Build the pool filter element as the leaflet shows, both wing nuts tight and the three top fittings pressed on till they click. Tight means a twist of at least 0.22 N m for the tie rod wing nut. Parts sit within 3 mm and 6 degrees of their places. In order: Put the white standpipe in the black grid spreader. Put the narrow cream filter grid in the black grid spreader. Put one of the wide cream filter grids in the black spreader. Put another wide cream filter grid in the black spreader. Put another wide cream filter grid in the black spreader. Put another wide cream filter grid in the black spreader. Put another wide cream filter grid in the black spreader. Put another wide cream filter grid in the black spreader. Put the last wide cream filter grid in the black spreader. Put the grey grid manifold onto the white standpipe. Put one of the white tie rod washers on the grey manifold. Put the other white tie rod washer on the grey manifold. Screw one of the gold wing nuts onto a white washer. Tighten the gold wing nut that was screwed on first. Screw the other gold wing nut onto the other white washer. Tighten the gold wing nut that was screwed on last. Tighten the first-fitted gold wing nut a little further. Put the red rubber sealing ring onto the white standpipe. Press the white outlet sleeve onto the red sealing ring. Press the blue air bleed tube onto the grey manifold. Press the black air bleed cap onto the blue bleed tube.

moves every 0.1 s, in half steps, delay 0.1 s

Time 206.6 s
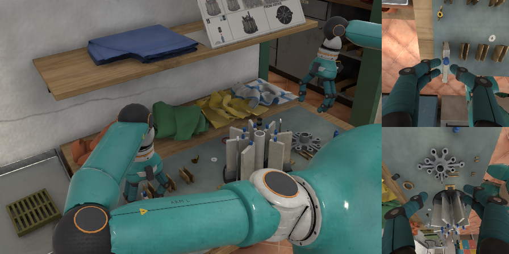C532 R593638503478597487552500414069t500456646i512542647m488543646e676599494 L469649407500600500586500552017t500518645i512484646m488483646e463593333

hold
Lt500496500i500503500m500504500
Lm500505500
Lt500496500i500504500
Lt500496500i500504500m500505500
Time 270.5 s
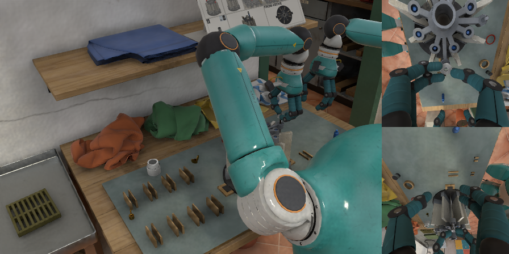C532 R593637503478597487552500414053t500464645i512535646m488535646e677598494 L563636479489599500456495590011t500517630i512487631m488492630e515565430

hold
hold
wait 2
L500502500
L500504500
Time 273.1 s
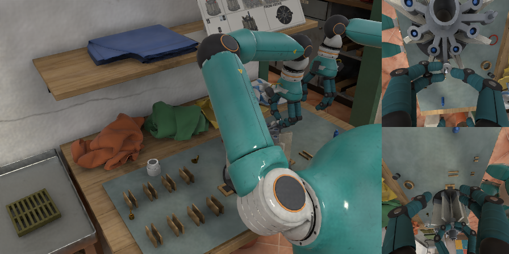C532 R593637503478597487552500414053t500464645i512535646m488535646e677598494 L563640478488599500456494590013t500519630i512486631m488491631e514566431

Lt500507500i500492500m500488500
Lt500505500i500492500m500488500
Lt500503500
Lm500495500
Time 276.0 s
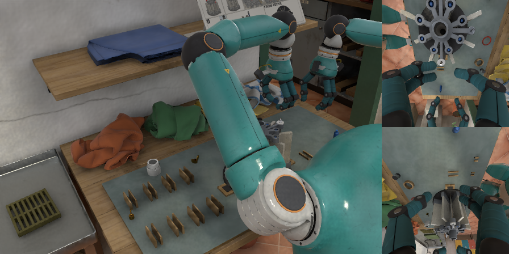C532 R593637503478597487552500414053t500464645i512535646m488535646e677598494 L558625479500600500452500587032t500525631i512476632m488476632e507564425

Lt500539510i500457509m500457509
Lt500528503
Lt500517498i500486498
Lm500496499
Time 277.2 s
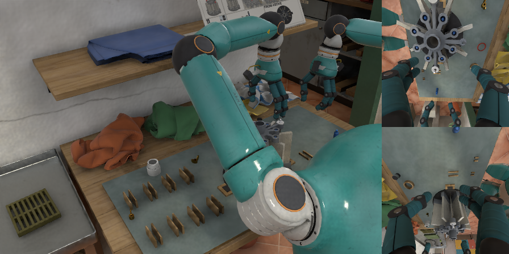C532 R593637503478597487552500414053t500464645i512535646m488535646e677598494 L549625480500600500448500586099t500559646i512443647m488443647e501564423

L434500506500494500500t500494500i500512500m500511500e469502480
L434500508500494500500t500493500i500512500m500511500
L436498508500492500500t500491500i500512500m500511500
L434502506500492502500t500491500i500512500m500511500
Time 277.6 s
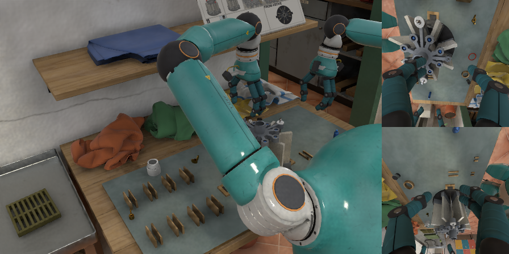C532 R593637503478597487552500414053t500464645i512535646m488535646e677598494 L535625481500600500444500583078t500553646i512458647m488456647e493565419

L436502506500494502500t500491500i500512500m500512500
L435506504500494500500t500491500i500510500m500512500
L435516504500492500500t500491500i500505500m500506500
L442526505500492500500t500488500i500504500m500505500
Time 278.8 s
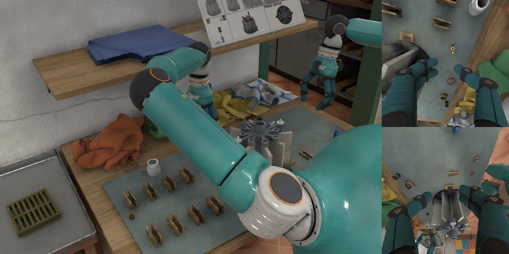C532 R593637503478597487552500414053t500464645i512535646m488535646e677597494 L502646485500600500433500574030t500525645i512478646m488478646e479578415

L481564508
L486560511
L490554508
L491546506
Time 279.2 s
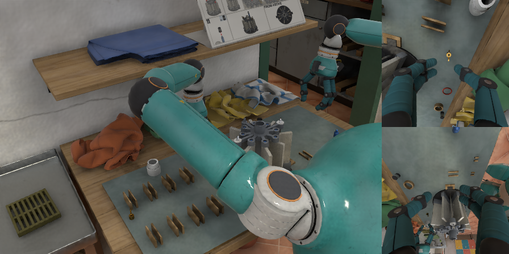C532 R593637503478597486552500414053t500464645i512535646m488535646e677597494 L498659487500600499432500573033t500526645i512476646m488476646e477584418

L495536505m500499500
L497526505
L498514502
hold
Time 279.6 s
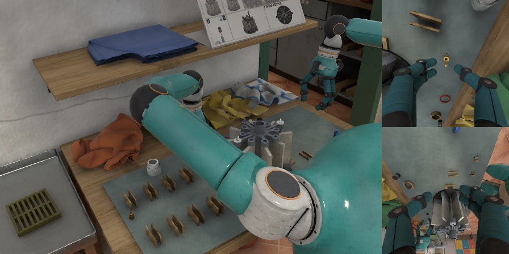C532 R593637503478597487552500414053t500464645i512535646m488535646e677597494 L496667489500600499432500573034t500526646i512476646m488475646e477589420

hold
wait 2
L500506500
L498512500
L498520502
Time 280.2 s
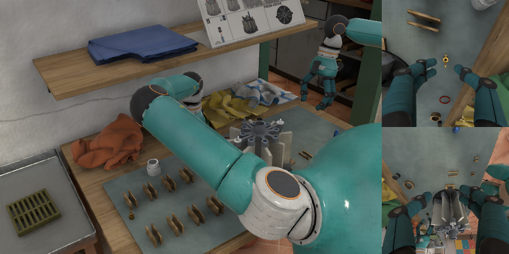C532 R593637503478597487552500414053t500464645i512535646m488535646e677597494 L496668489500600500432500573034t500526646i512476646m488475646e477589420

L498524502
L498528502500498500500
L498528502
L498524502
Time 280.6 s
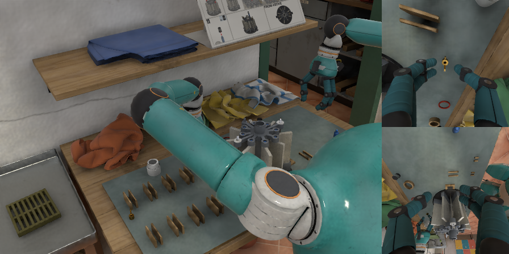C532 R593637503478597487552500414053t500464645i512535646m488535646e677597494 L496673489500600499432500573034t500526646i512476646m488475646e477592421

L498520500
L498514500
L500510500
hold
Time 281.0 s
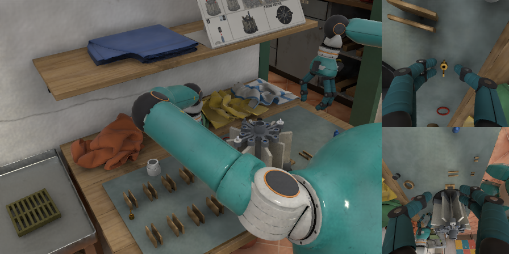C532 R593637503478597487552500414053t500464645i512535646m488535646e677597494 L495677489500600500431500573034t500526646i512476646m488475646e476594422

L500502500
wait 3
L500502500
L498502500
hold
hold
Lt500496500i500503500m500504500
Lt500495500i500504500
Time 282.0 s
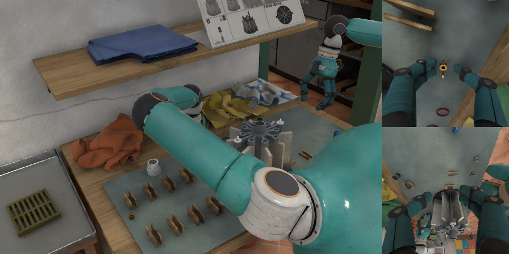C532 R593637503478597487552500414053t500464645i512535646m488535646e677597494 L495678489500600500431500573033t500526645i512476646m488475646e476595422

Lm500505500
L502504498500500500500t500495500i500504500m500505500
L502504498t500495500i500504500m500505500
Lt500494499i500504500m500505500
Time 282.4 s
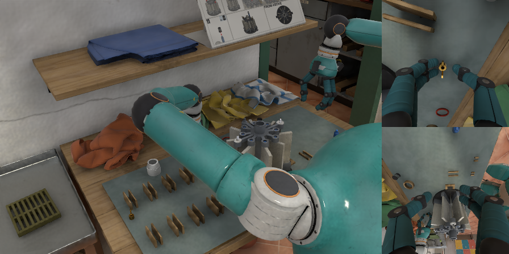C532 R593637503478597487552500414053t500464645i512535646m488535646e677597494 L495678490500600500431500573026t500522646i512479646m488480646e476595422

Lt500494499i500504500m500505500
Lt500494499i500504500m500505500
Lt500495500i500504500m500505500
Lt500495500i500504500m500505500
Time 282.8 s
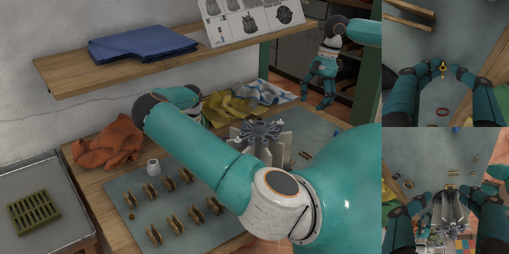C532 R593637503478597487552500414053t500464645i512535646m488535646e677597494 L495678489500600500431500573015t500517645i512485646m488485646e476595421

Lt500495500i500504500m500505500
Lt500495500i500504500m500505500
Lt500495500i500504500m500505500
Lt500499500i500505501m500501500
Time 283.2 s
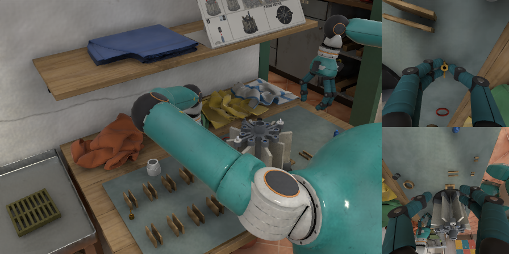C532 R593637503478597487552500414053t500464645i512535646m488535646e677597494 L495678490500600500431499573008t500514646i512488646m488490647e476595421

Lt500496498i500501499m500502499
Lt500492497i500503498m500504498
Lt500490495i500504497m500506497
Lt500491496m500505498
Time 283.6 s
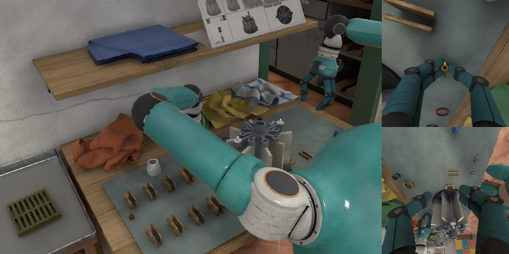C532 R593637503478597487552500414053t500464645i512535646m488535646e677597494 L495678490499600500431499573006t500513646i512489646m488491647e476595421

L502500498i500505498m500505498
L502494498i500506498
L500488500t500493498i500505498
L500482502t500495499i500504499m500503499
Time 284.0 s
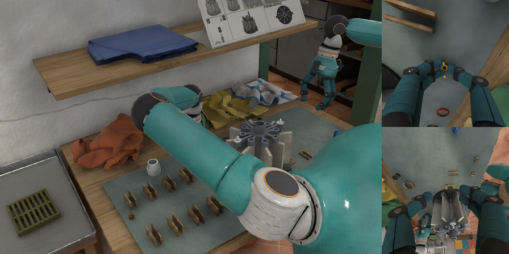C532 R593637503478597486552500414053t500464645i512535646m488535646e677597494 L495678489500600500431500573005t500512645i512489646m488491646e476595421

L500478500
L500476500t500494498e503482495
L500476500i500505498
L500474500
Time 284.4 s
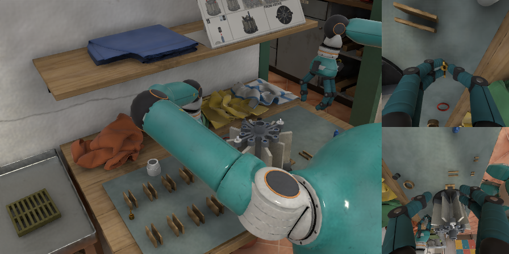C532 R593637503478597487552500414053t500464645i512535646m488535646e677597494 L495673489500600500431500573005t500512646i512489647m488491647e476592421

L500472500
L500474500
L500484502
hold
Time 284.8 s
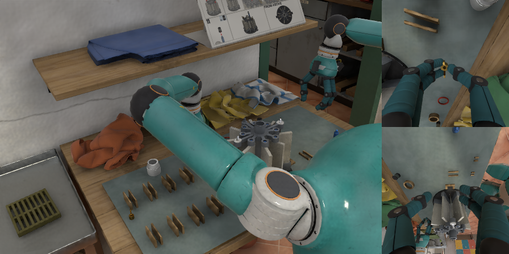C532 R593637503478597487552500414053t500464645i512535646m488535646e677597494 L495667489500600500431500573005t500512646i512489647m488491647e477589420

L500500500
hold
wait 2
L502490498
L505476497
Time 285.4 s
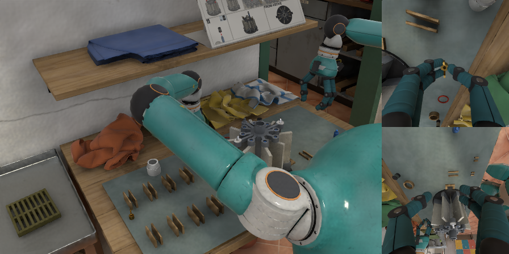C532 R593637503478597487552500414053t500464645i512535646m488535646e677597494 L495667489500600500431500573005t500512646i512489647m488491647e477589420

L509460496
L511450493
L511444493
L511444493
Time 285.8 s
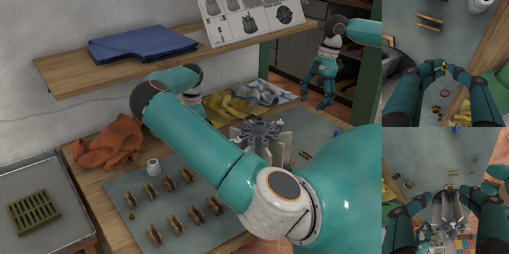C532 R593637503478597487552500414053t500464645i512535646m488535646e677597494 L497659488500600500431500573005t500512646i512489647m488491647e477585418

L513448493500502500500
L517448494
L521450495
L526450496e518470498
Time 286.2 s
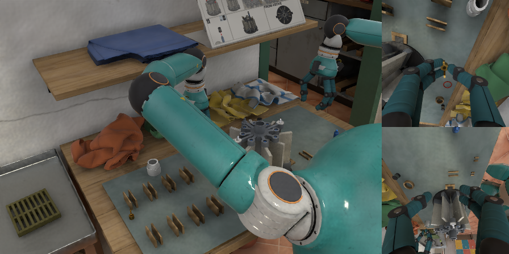C532 R593637503478597486552500414053t500464645i512535646m488535646e677597494 L500646487500600500432500573005t500512646i512489646m488491647e479578416

L532456495
L536456496500502500500
L538458498
L537460500
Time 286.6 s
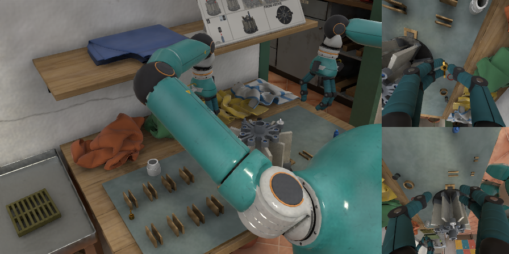C532 R593637503478597487552500414053t500464645i512535646m488535646e677598494 L506637486500600500432499574005t500512646i512489646m488491647e482574415

L539462500
L540464497
L544468496498502500500
L546472496
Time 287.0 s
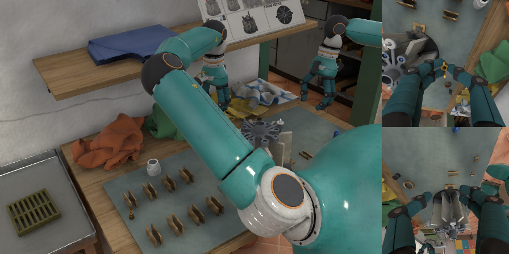C532 R593637503478597487552500414053t500464645i512535646m488535646e677598494 L515629486500600500433499574005t500512646i512489646m488491647e486570416

L552480495
L554488492
L554494492500502500500
L554500494
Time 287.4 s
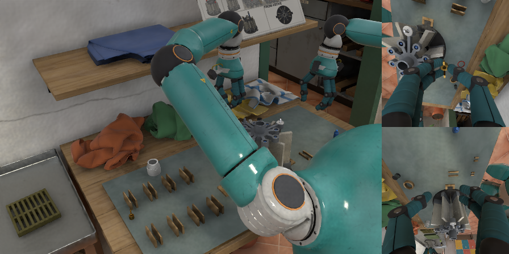C532 R593637503478597487552500414053t500464645i512535646m488535646e677598494 L526624484499600500433500574005t500512646i512489646m488491647e491567418

L556502496
L556500494502500498500
L558500493
L556502494500502500500
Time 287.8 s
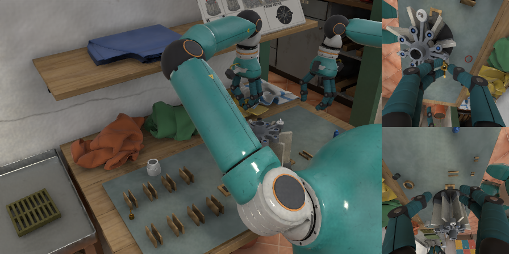C532 R593637503478597486552500414053t500464645i512535646m488535646e677598494 L538624483500600500434500575005t500512646i512489646m488491647e496565421

L556502494e533488511
L554502494
L554506492
L551512491
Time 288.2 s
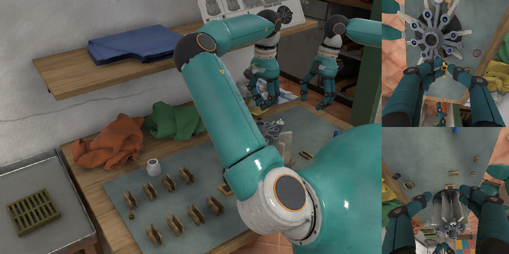C532 R593637503478597487552500414053t500464645i512535646m488535646e677597494 L550625482499600500434499575005t500512646i512489646m488491647e503563423

L543514489
L534516486
L526516488
L519512494
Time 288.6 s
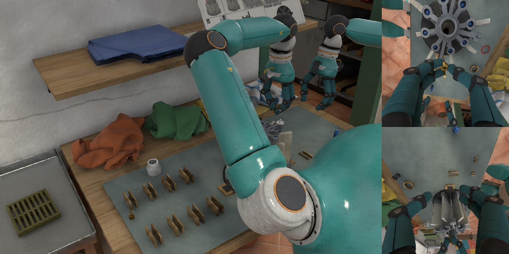C532 R593637503478597486552500414053t500464645i512535646m488535646e677597494 L560628479499600500434500575005t500512646i512489646m488491647e509563426

hold
hold
hold
hold
L500500500
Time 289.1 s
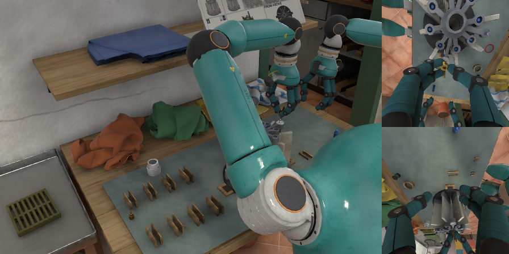C532 R593637503478597487552500414053t500464645i512535646m488535646e677597494 L562629478500600500434500575005t500512646i512489646m488491647e509563426

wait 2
L500502500
L500506500
L500510500500500498500
L500510502
L500510502
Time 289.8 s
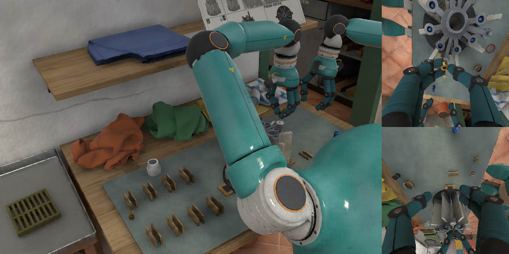C532 R593637503478597487552500414053t500464645i512535646m488535646e677597494 L562631478500600500434500575005t500512646i512489646m488491647e509563426

L500510502
L500508500498500500500
L500506500
hold
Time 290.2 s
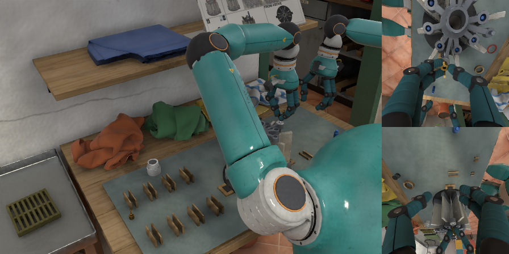C532 R593637503478597487552500414053t500464645i512535646m488535646e677597494 L562633478500600499434501575005t500512646i512489646m488491647e509564427

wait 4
L500500500
L500502500
L500504500
L500504500
hold
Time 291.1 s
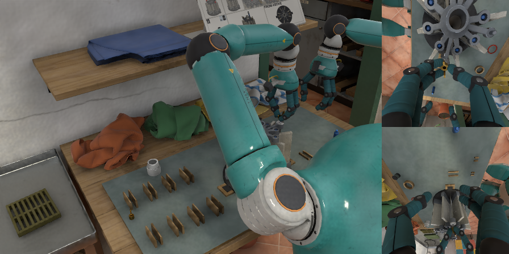C532 R593637503478597487552500414053t500464645i512535646m488535646e677597494 L562633479500600499434501575005t500512646i512489646m488491647e509565427

hold
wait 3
L500502500
L500504500t500495498i500506498
L500506500
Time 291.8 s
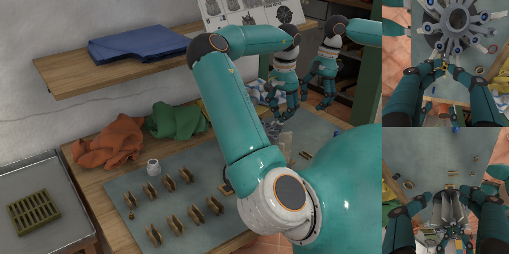C532 R593637503478597487552500414053t500464645i512535646m488535646e677597494 L562634479500600499434501575005t500512646i512489646m488491647e509565428

hold
L502502500
hold
hold
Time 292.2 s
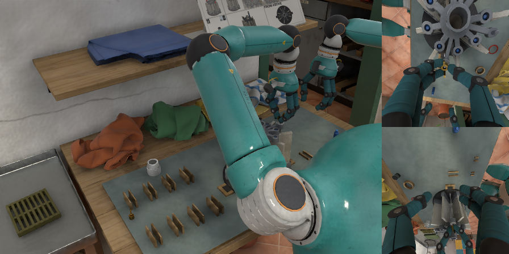C532 R593637503478597487552500414053t500464645i512535646m488535646e677597494 L562635479500600499434501575005t500513646i512490646m488491647e509565428

hold
hold
L502500500502508500500t500491496i500507496m500505498
L502500500502516502500t500489495i500509496m500506497
L502500500500524502500t500488494i500510495m500507497
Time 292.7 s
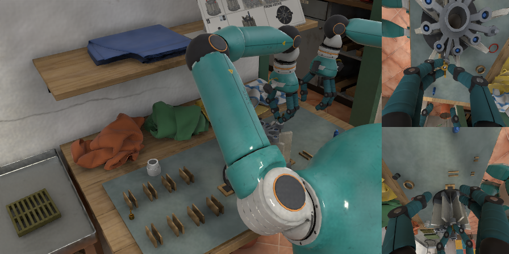C532 R593637503478597487552500414053t500464645i512535646m488535646e677597494 L562635479500600500437500578005t500513646i512490646m488492646e509565428

L500500500500534500500t500488495
L500500500500550500500
L500500500500564500500
L500500500500578500500t500492497i500508497m500503499e492516508
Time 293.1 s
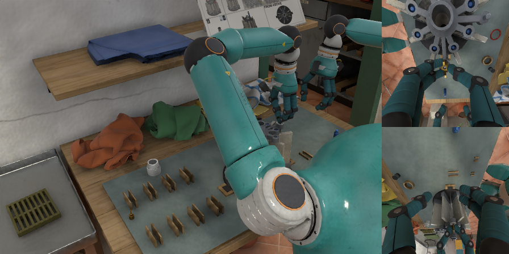C532 R593637503478597487552500414053t500464645i512535646m488535646e677597494 L562635479500600500464500593004t500512645i512490646m488493646e507567429

L500500500500588500500e491518506
L500500500500594500500e490520508
L500500500500594500500
L498500500500594500500t500491496i500509496
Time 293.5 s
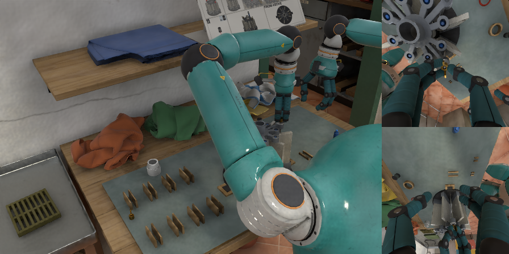C532 R593637503478597487552500414053t500464645i512535646m488535646e677598494 L563635478500600500529500596004t500512646i512489646m488492646e505571431

L498502500500594500500t500490496i500510496m500505498
L498500500500594500500t500491496m500504498
L498500500500594500500t500490496m500505498
L498500502500592500500t500488495i500511495m500506498
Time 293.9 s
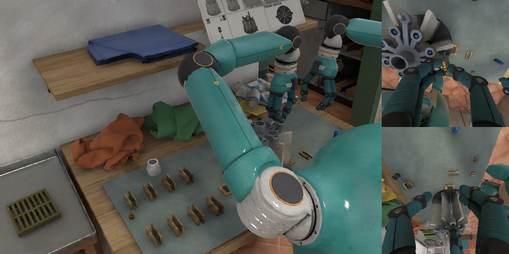C532 R593637503478597487552500414053t500464645i512535646m488535646e677597494 L563635478500600500584500555004t500512646i512489646m488492646e503577433

L498500502500594500500e497516507
L498502502500594500500e497514505
L498502502500594500500
L498500502500594500500
